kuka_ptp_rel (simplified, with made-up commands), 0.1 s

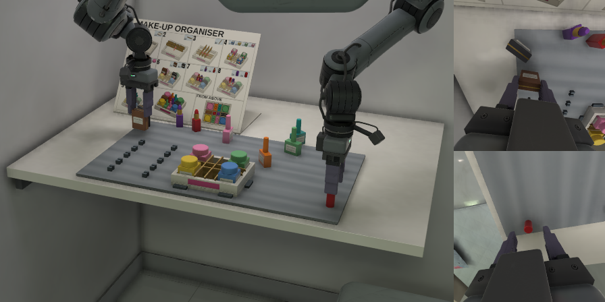R joints 48 29 -132 123 -49 -63 112, 58 -156 69, 0 0 -100, 89 -46 0, 56. L joints 38 23 -34 52 -74 -51 50, 534 270 79, 0 0 -100, -60 -80 0, 43. Torso joints 584. Base. Camera -1319 312 767, 90 -14 -40, -14 -99 3

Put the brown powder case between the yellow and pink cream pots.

R: PTP_REL {A1 0.04, A2 0.07, A3 -0.09, A4 0.06, A5 0.08, A6 -0.02, A7 -0.05}
L: PTP_REL {A1 0.39, A2 0.18, A3 0.78, A4 1.63, A5 -3.19, A6 -0.56, A7 2.84}
L: GRIP(33.1)
